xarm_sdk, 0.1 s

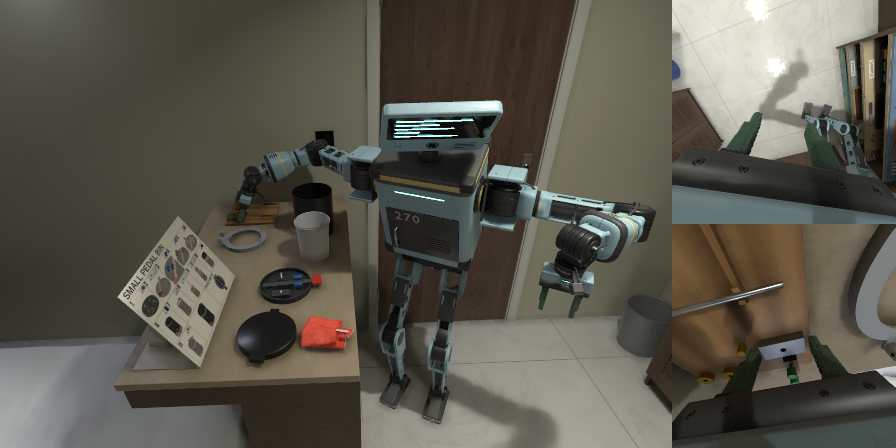R 130 -840 922, 19 -32 -93, 87 49 0, 67. L 341 450 1041, 0 -1 -100, -1 -100 1, 60. Base. Camera 1295 359 1773, -75 -44 -50, -49 87 -5
right.set_servo_cartesian([129.6, -839.6, 922.1, 179.8, 22.0, 119.6])
right.set_gripper_position(515)
left.set_servo_cartesian([340.6, 449.9, 1041.4, 179.6, 0.0, -0.7])
left.set_gripper_position(463)
base.move(0.0, 0.0, 0.0)

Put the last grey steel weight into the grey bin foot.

right.set_servo_cartesian([129.7, -839.7, 922.0, 179.9, 22.0, 119.6])
right.set_gripper_position(206)
left.set_servo_cartesian([340.5, 449.8, 1041.4, 179.6, 0.0, -0.7])
base.move(0.1, 0.0, 0.0)
